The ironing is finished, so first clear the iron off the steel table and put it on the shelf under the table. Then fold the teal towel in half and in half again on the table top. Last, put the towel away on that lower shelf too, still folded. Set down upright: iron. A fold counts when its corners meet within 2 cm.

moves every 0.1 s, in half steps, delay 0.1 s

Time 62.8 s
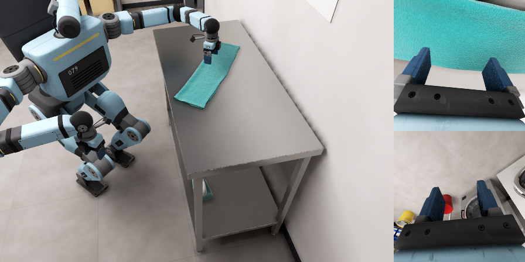C547 R397731430500600500592500462056e301690402 L518726588500600500539500592090e473703675

Le497478508
Le496462511
Re500498500 Le497458508
Re500502500 Le496458506
Le494460507
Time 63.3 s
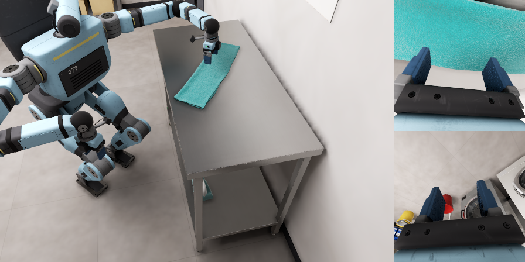C547 R397731430500600500592500462056e301690402 L518726588500600500539500592090e473696676

Le495460504
Le496462502
Le496458500
Le494458501
Le495460498
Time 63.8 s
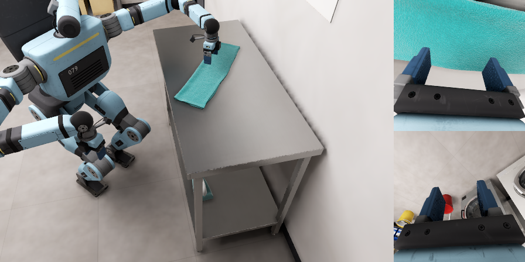C547 R397731430500600500592500462056e301690402 L518726589500600500539500592090e472685677

Le496460495
Le492454497
Le493458494
hold
hold
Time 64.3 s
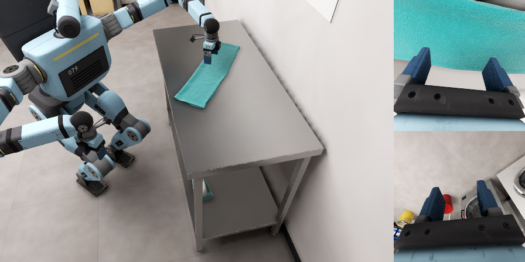C547 R397731430500600500592500462056e301690402 L518726588500600500539500592090e470673676

hold
L503524501
L504548500500498500500e505508496
L509560500
L509560500
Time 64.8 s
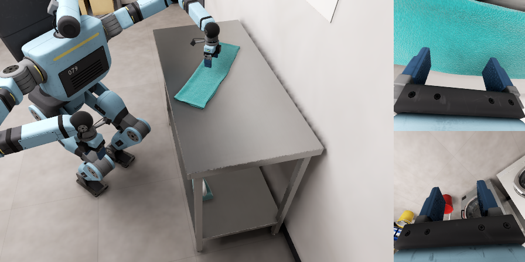C547 R397731430500600500592500462056e301690402 L518731589500600500538500592090e471674676

L504552500
L502540499
L500530500
L500522500
L500512500
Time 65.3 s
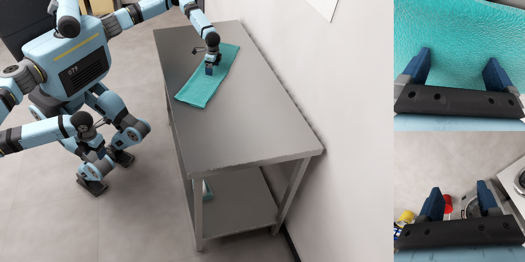C547 R397731430500600500592500462056e301690402 L520745589500600500538500592090e472678674

hold
hold
L501508502498500501490
L501508502498500501490
L500508500501500502490
L500508500501500502490
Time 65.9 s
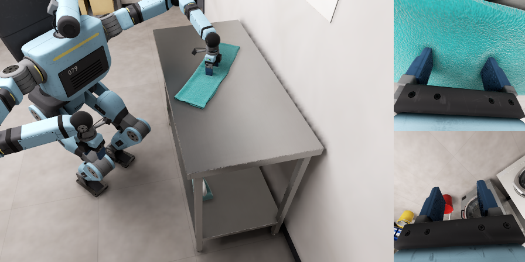C547 R397731430500600500592500462056e301690402 L520745589500600499538501592080e472679675

L500508500500500500490
L500508500500500500496
hold
L501508502500500500490
hold
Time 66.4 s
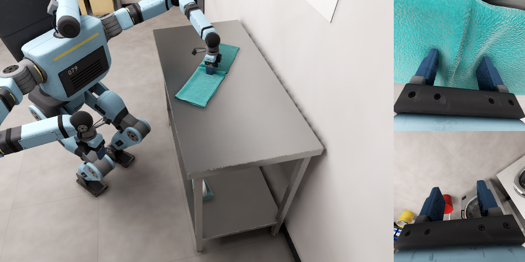C547 R397731430500600500592500462056e301690402 L520745588500600500538500592067e472679674

L500508500501500502497
hold
hold
L499508503500500500490
hold
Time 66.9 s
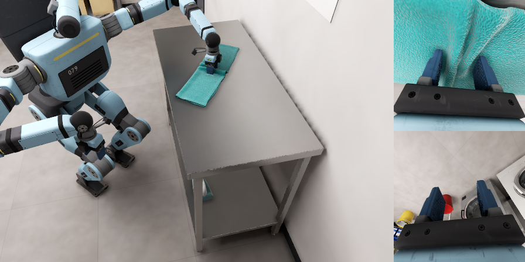C547 R397731430500600500592500462056e301690402 L520745588500600500538500592054e472679674

L500508500
hold
hold
L500508500501500502490
hold
L501508502500500500497
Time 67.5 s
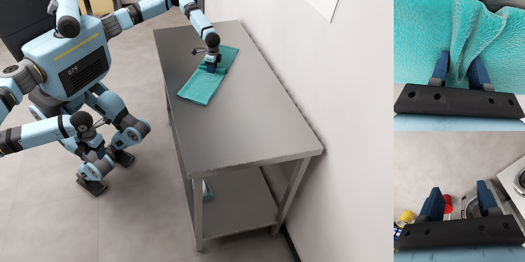C547 R397731430500600500592500462056e301690402 L520745588500600500538500592035e472679674

Le498492501
L501508502500500500490
hold
hold
hold
L498508501501500502490
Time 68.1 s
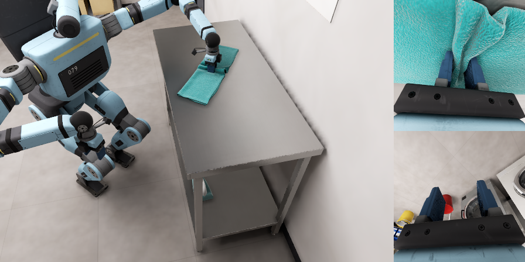C547 R397731430500600500592500462056e301690402 L520745588500600500538500592023e472677674

L499508503501500502490
L501510502500500500493
hold
hold
L501510502501500502500
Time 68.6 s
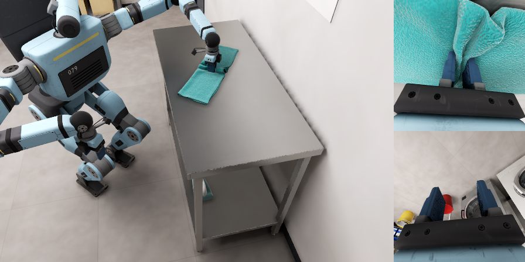C547 R397731430500600500592500462056e301690402 L520745588501600499538500592015e472677674

L501510502501500502492
L501510502501500502492
L501510502501500502493
L501510502500500500493
L501510502500500500493
hold
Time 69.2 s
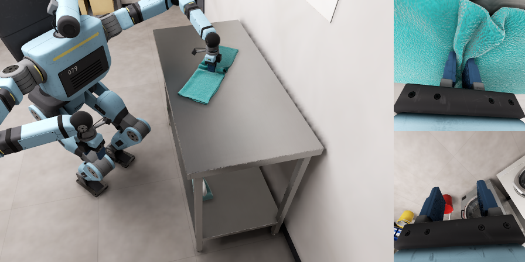C547 R397731430500600500592500462056e301690402 L520745588500600499538500592014e472678674

hold
L502492504
L504470505
L508446503
L508428503
L508418503e494474501
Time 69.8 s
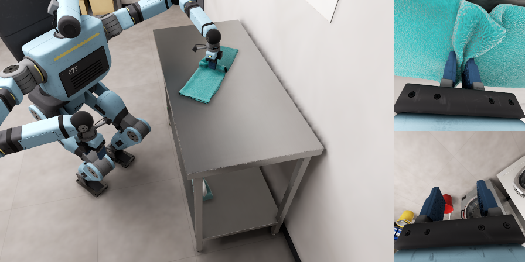C547 R397731430500600500592500462056e301690402 L521739589500600500538500592013e471676675

L511412504501500502500e493470499
L512410506e494470496
L512410506e494472496
L511410504e495472494
L512410506e496472491
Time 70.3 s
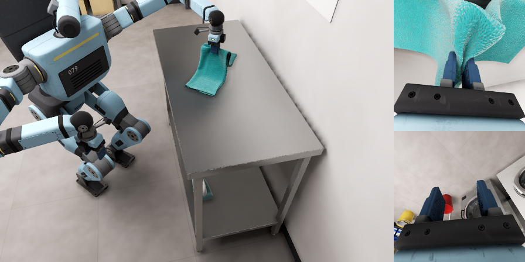C547 R397731430500600500592500462056e301690402 L523717590499600500538500592013e470669675

L514412507e497472488
L517412508e497470484
L517418508500498500500e497472484
L517422508e498472481
L519428509e498474481
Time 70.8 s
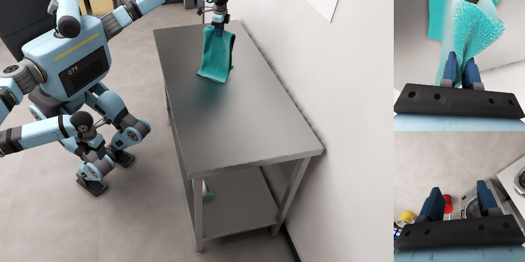C547 R397731430500600500592500462056e301690402 L528690592499600500538501593013e469661671

L519436509e500476480
L517448508500498500500e499480483
L512462506
L506480504
hold
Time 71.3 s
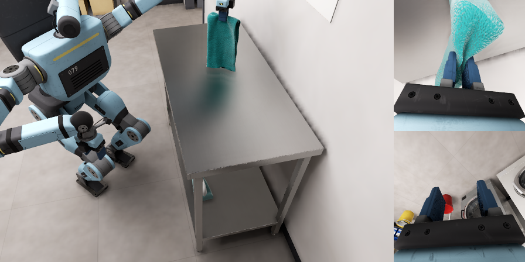C547 R397731430500600500592500462056e301690402 L532674594499600500537501593013e468655666

hold
hold
hold
hold
hold
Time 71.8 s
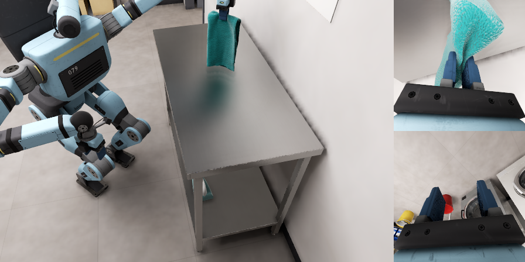C547 R397731430500600500592500462056e301690402 L533673595499600500537500593013e468655666

hold
hold
hold
hold
hold
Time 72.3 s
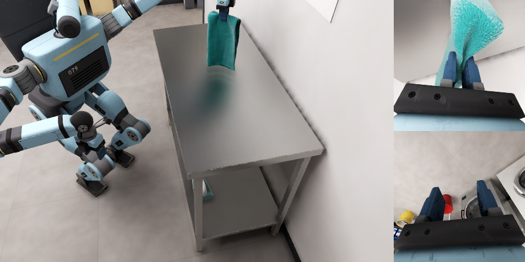C547 R397731430500600500592500462056e301690402 L533673595499600500537500593013e468655666

hold
hold
hold
hold
hold
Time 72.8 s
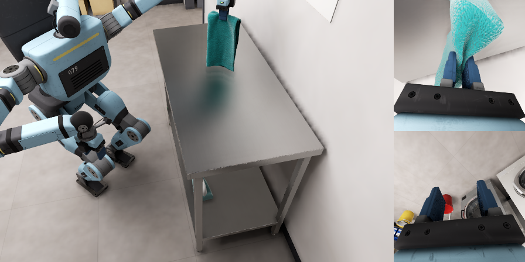C547 R397731430500600500592500462056e301690402 L533673595499600500537500593013e468655666

hold
hold
hold
hold
hold
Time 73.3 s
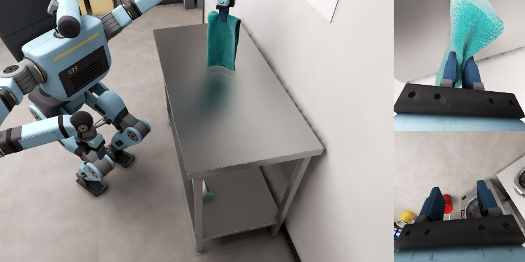C547 R397731430500600500592500462056e301690402 L533673595499600500537500593013e468655666

hold
hold
hold
hold
hold
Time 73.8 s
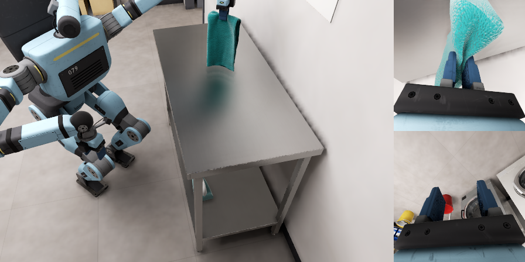C547 R397731430500600500592500462056e301690402 L533673595499600500537500593013e468655666

hold
hold
hold
hold
hold
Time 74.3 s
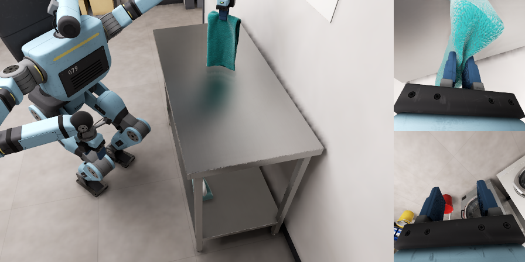C547 R397731430500600500592500462056e301690402 L533673595499600500537500593013e468655666

hold
hold
hold
hold
hold
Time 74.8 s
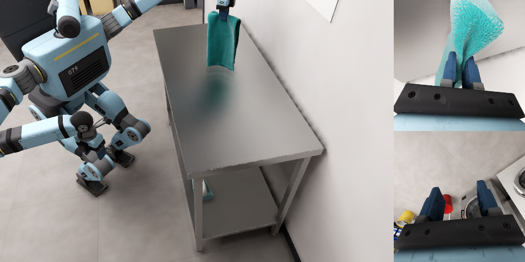C547 R397731430500600500592500462056e301690402 L533673595499600500537500593013e468655666

hold
hold
hold
hold
hold
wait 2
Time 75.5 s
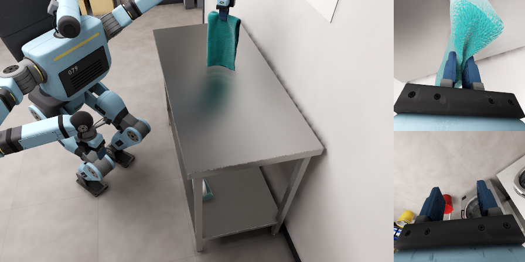C547 R397731430500600500592500462056e301690402 L533673595499600500537500593013e468655666

hold
hold
hold
hold
hold
hold
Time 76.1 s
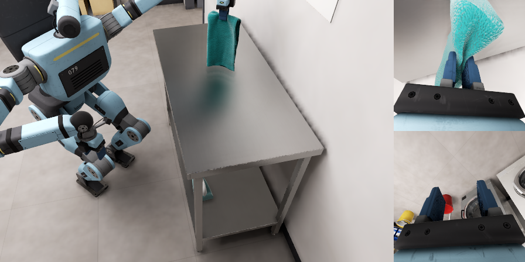C547 R397731430500600500592500462056e301690402 L533673595499600500537500593013e468655666

hold
hold
hold
hold
hold
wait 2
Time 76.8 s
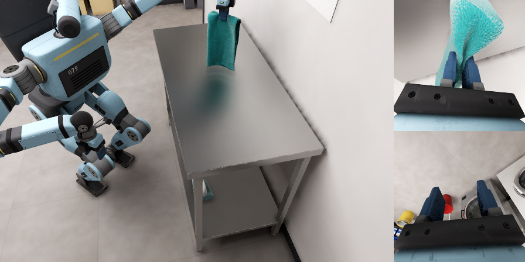C547 R397731430500600500592500462056e301690402 L533673595499600500537500593013e468655666

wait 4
L493508486502500499500
L487518468504500498500
L482526458505500497500
L480530452505500497500
L479532450505498497500e507494477
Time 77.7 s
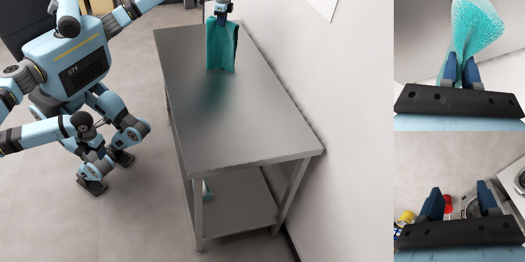C547 R397731430500600500592500462056e301690402 L530677589500600502537498593013e469655664

L479536450505498497500e506494475
L477540447504500498500e510500473
L478548444504500498500e512502470
L477550442504500498500
L477552442505500497500
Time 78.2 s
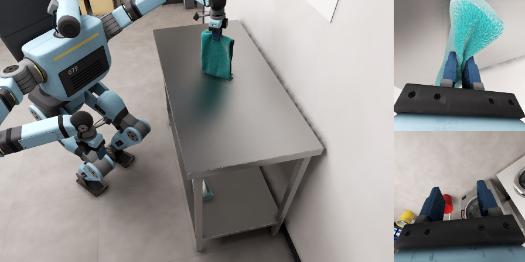C547 R397731430500600500592500462056e301690402 L524688574502600507536493593013e472654656

L476550440505500497500
L477550442504500498500
L477550442504500498500e511502453
L477550442505500497500e509500449
L477548442e509504449
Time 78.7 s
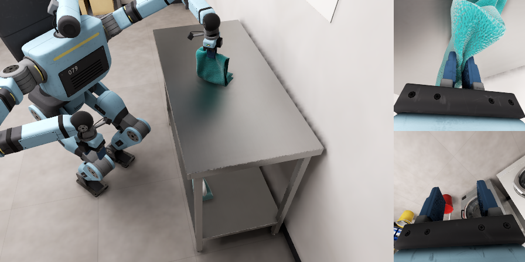C547 R397731430500600500592500462056e301690402 L517703556504599511536489592013e476656645

L478546444504500498500
L479546446
L480544448502500499500
L480544448502500499500
L479544446e504508447
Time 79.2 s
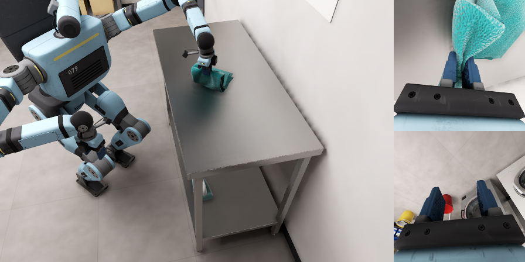C547 R397731430500600500592500462056e301690402 L511715542505599513536486592013e479659631

L477544447504500498500
L478540448
L482540453
L486538460502500499500
L488536470
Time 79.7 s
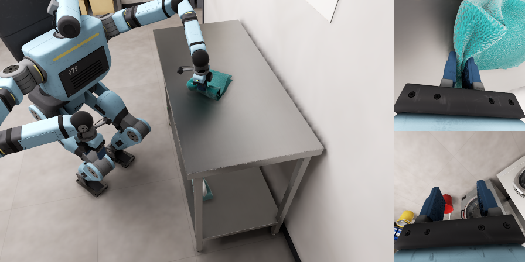C547 R397731430500600500592500462056e301690402 L505729527505599514536485592013e480663617

L492532477
L491530482502500499500e499508474
L491530482e497504475
L491530482
L494526483502500499531
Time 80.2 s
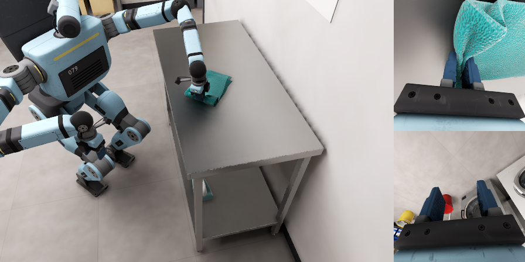C547 R397731430500600500592500462056e301690402 L503738520505599515536484592013e480667609

L493514481
L492502477502500499540
L489496476502500499540
L490496474500500500540
L491494476500500500531
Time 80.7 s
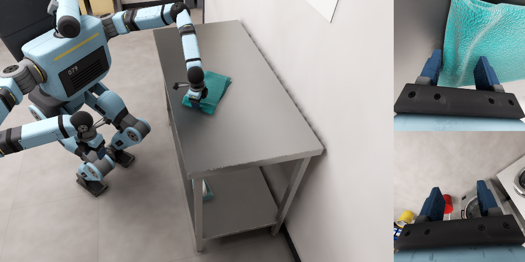C547 R397731430500600500592500462056e301690402 L500740514506599516536483592068e479669603

L490490478
L491478482
L496464486
L500452496e491472500
L503442505
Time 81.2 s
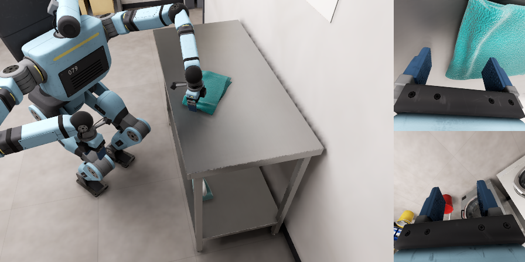C547 R397731430500600500592500462056e301690402 L498735509506599516536483592088e478668598

L506440517
L510448526
L512462530
L510474526
L508488516
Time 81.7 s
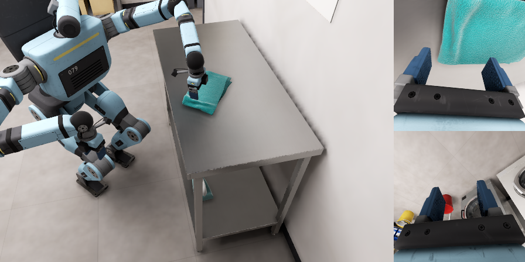C547 R397731430500600500592500462056e301690402 L501720515506599516536483592088e477661604

hold
L500500500
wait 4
L499500498
hold
hold
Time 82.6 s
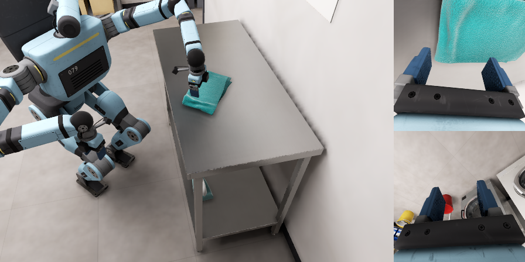C547 R397731430500600500592500462056e301690402 L501719516506599516536483592088e477660606

hold
R523498516501496497500 L508502507498508501500
R548496532500494496500 L516504515496518502500e504500518
R566492546499492494500 L524506522497524504500
R574492554498492492500 L527504525495526504500
R579492556498492492500e586486513 L527504525495528504500
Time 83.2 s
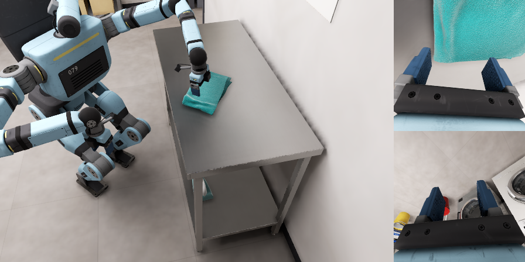C547 R406730436503600500594497466056e311689402 L504719519506599514547485587088e478661609

R585492557498490492500 L531506528495530504500
R585490559499490489500 L531508528495530504500e508510532
R586492561499490489500 L531506528495530504500e507508530
R584492560499490489500 L529504528495532504500e506512532
R585494559499488489500 L529506528495532504500e506516531
